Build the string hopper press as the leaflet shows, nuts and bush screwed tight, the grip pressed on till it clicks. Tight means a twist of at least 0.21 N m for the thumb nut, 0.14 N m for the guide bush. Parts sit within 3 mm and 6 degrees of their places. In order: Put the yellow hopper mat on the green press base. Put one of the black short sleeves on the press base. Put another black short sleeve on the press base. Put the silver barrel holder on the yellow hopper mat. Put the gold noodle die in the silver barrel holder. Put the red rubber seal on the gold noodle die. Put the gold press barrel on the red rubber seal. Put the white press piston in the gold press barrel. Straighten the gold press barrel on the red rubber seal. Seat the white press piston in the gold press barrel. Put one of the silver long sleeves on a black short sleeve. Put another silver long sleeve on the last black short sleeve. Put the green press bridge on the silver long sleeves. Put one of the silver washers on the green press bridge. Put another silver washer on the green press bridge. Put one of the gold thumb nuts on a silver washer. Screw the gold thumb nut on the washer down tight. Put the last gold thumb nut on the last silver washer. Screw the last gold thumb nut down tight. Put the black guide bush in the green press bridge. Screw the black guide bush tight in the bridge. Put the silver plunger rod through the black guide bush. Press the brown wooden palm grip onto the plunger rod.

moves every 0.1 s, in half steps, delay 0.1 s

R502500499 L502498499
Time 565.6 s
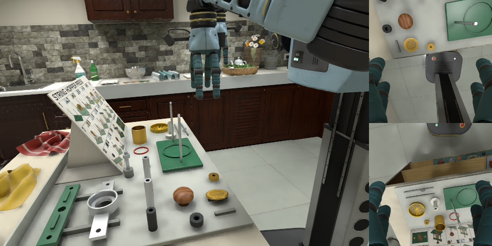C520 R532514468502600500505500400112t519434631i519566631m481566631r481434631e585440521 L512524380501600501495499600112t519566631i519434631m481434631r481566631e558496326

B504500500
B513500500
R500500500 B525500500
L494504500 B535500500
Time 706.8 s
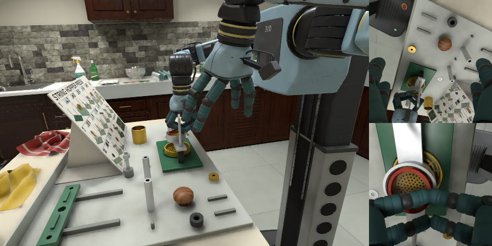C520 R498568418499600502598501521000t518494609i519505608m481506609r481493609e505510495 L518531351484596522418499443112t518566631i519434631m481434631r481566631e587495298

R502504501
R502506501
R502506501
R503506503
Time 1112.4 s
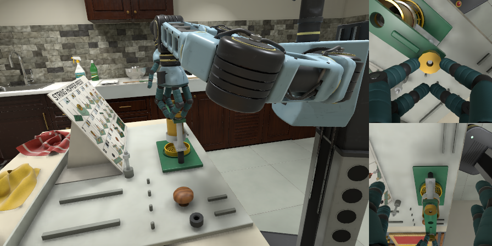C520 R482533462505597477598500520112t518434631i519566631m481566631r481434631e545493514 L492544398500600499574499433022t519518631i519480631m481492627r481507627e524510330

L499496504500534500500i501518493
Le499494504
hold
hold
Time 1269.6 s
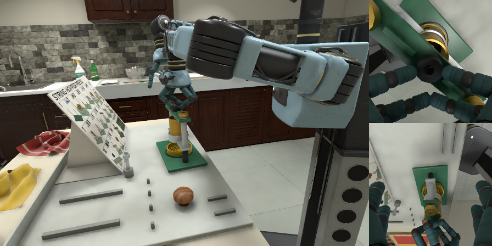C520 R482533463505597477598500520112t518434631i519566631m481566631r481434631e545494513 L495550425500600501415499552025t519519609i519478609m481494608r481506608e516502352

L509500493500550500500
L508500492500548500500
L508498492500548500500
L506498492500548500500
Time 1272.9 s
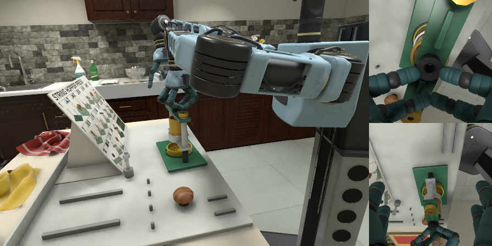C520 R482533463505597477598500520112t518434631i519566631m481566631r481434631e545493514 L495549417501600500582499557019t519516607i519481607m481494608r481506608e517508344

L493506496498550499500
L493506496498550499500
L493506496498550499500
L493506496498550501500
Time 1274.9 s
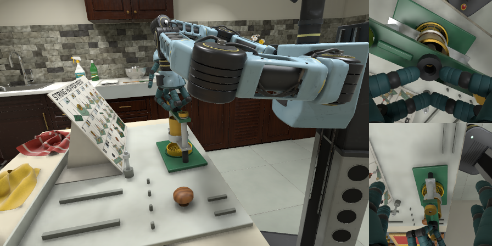C520 R482533463504597477598500520112t518434631i519566631m481566631r481434631e545494513 L489549418500600499566499425019t519516607i519481607m481494608r481506608e515511347

L497506503499518502500
hold
hold
hold
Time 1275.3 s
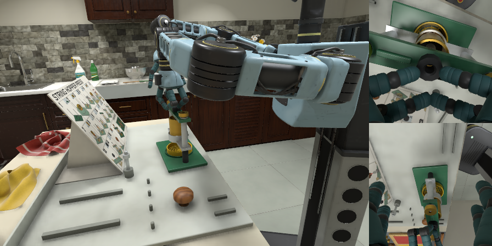C520 R482533463505597477598500520112t518434631i519566631m481566631r481434631e545494513 L489549419500600499554499416019t519516607i519481607m481494608r481506608e515510348

L500504500t500499500m500503498r500497498
L500500500i500501500m500501499r500499499
L500498500t500501500i500499500m500499500r500501500
L500494500t500503500i500496500m500497500r500503500
L500492500t500506500i500495501m500495500r500505500
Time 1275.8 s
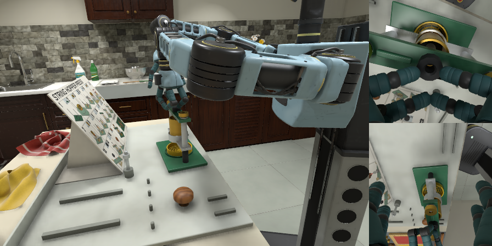C520 R482533463505597477598500520112t518434631i519566631m481566631r481434631e545494513 L488549419500600499554499416019t519517607i519481607m481493609r481507609e515510348

L502490499t500510504i500489507m500481502r500519502
Lt500507503i500494504
Lt500504503i500497502m500486502r500514502
hold
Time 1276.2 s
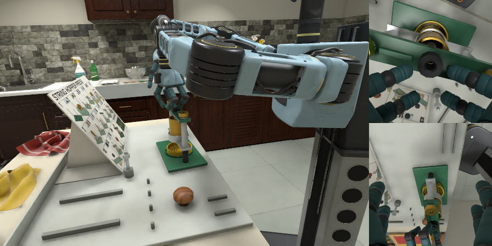C520 R482533463505597477598500520112t518434631i519566631m481566631r481434631e545494514 L488548419499600499554499416037t519526611i519473612m481476611r481524611e515509348

hold
hold
L504498499500492500500m500499500
L506496498500484500500
L507494496499474502500
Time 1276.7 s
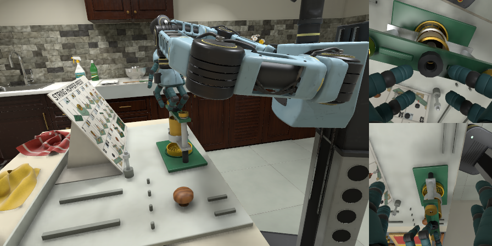C520 R482533463505597477598500520112t518434631i519566631m481566631r481434631e545494514 L488548418499600499555499417037t519526611i519474611m481474611r481526611e515509348

L509492495497466503500
L509492495497460503500
L509492495497458503500
L509492495497456503500
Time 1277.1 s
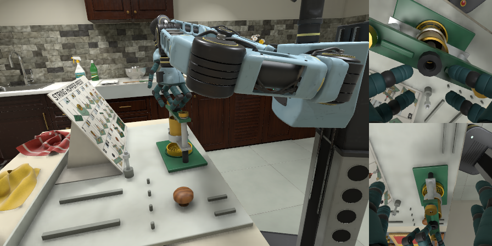C520 R482533463505597477598500520112t518434631i519566631m481566631r481434631e545494514 L489547418498600497569499428037t519526611i519474611m481473611r481526611e516508348

L511492495497458503500
L510492497495458504500e504480505
L510492499495458504500e506470507
L510494499494456502500
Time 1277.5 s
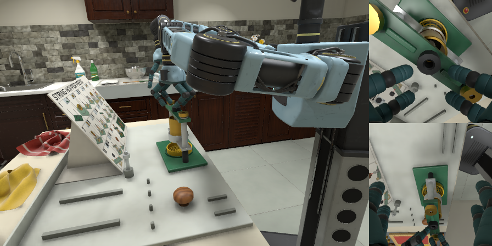C520 R482533462505597477598500520112t518434631i519566631m481566631r481434631e545494513 L490546417498600494587499450037t519526611i519474611m481473611r481526611e516505348

L510494499496456501500
L508494498496458501500
L507494496496458501500
L508492498494458502500e503478510
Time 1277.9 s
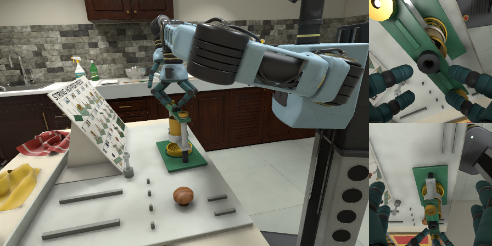C520 R482533463505597477598500520112t518434631i519566631m481566631r481434631e545494513 L491545417499600491596499471037t519526611i519474611m481473611r481526611e517503349

L508494500494458502500e505468511
L509494502494458500500
L509494502494458500500
L509494502494456500500
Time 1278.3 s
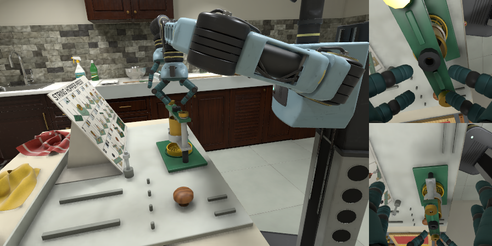C520 R482533463505597477598500520112t518434631i519566631m481566631r481434631e545494513 L492544417501599487600499498037t519526611i519474611m481473611r481526611e517498351

L508494500494458500500
L509494502494458500500
L509494502494458500500
L509496502494458500500e504482513
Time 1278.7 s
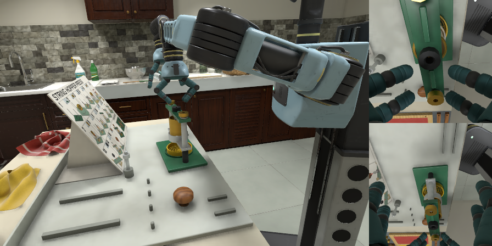C520 R482533463505597477598500520112t518434631i519566631m481566631r481434631e545494513 L493543417505599485598498520037t519526611i519474611m481473611r481526611e517498353

L509496502496458499500e508474512
L509494502495458497500
L507494504497456497500
L507494504495456497500
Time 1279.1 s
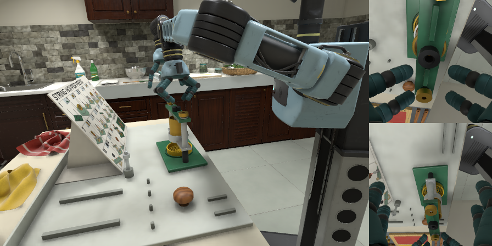C520 R482533463505597477598500520112t518434631i519566631m481566631r481434631e545494513 L494542417509598483590499544037t519526611i519474611m481473611r481526611e518494355

L507494504496458499500
L507496502496462499500
L507496502498468499500
L505496503499474498500
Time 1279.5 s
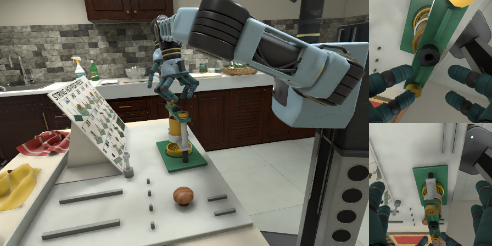C520 R482533463505597477598500520112t518434631i519566631m481566631r481434631e545494513 L495542417515598484576499565037t519526611i519474611m481473611r481526611e518493356

L504498501499482498500
hold
hold
L502498499500498500500
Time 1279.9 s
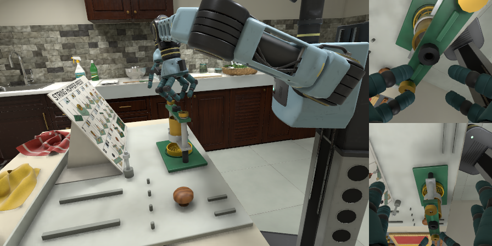C520 R482533463505597477598500520112t518434631i519566631m481566631r481434631e545494513 L496541418518597485568499574037t519526611i519474611m481473611r481526611e518493356

hold
hold
hold
Lt500502502i500498502m500498502r500502502
Lt500511511i500489511m500490511r500511511
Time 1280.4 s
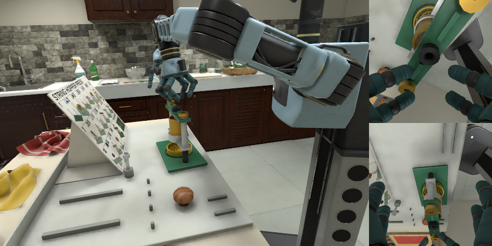C520 R482533463505597477598500520112t518434631i519566631m481566631r481434631e545494513 L496541418518597485567499574037t519527612i519473611m481473612r481527612e518493356

Lt500524518i500475519m500476519r500525519
Lt500532516i500467517m500467517r500533517
Lt500525509i500472510m500472510r500528510
hold
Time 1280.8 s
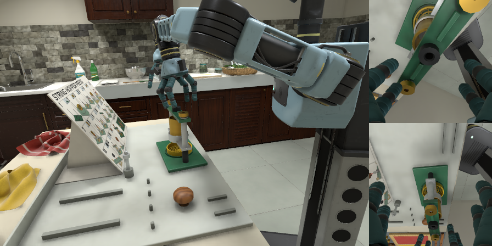C520 R482533463505597477598500520112t518434631i519566631m481566631r481434631e545494513 L496541418518597485567499574100t518559631i519442631m481442631r481558631e518493356

Lt500507500i500492500m500492500r500508500
Lm500496500
Li500498500r500502500
L502500499500504500500t500488500i500511500m500512500r500489500
L499502498500510500500t500496501i500506502m500506502r500494502
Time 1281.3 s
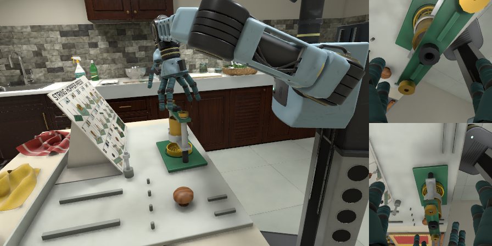C520 R482533463505597477598500520112t518434631i519566631m481566631r481434631e545494513 L496541418518597485567499574112t518566631i519434631m481434631r481566631e518493356

L498504499500516500500t500497500i500504500m500503500r500497500
L497508497500520500500t500490499i500510499m500509499r500490499e500498506
L497512497500516500500t500490499m500508499r500491499
L499514498501510502500t500490499i500510499m500509499r500491499
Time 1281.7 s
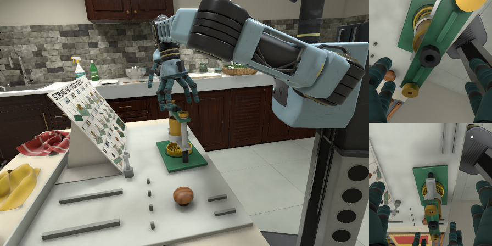C520 R482533463505597477598500520112t518434631i519566631m481566631r481434631e545494513 L495543417517597483574499567088t518552631i519447631m481446632r481553632e518493357

L500512500t500488500i500511500m500509499r500490499
L502510499t500487500i500512500m500510499r500489499
L501506498t500487500i500512500m500511500r500488500
Lt500488500i500512500m500512500r500488500
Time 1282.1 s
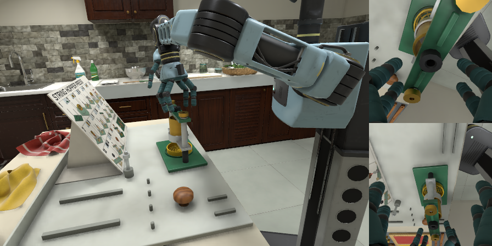C520 R482533463505597477598500520112t518434631i519566631m481566631r481434631e545494513 L495544418516597483575499566065t518539631i519458631m481455631r481543631e518494356

Lt500495500i500511500m500512500r500488500
L502500499t500495500i500505500m500511500r500495500
Li500505500m500505500r500495500
Lt500499500i500502500m500501500r500498500
